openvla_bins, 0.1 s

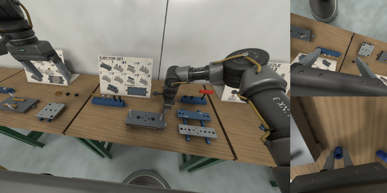R 140 94 678, 0 70 72, 14 -71 69, 24. L -361 -80 378, 0 70 72, -100 -6 6, 110. Base. Camera 577, 0 -70 -72

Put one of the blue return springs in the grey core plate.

129 126 126 128 128 128 50 128 128 128 128 128 128 255 128 128 128
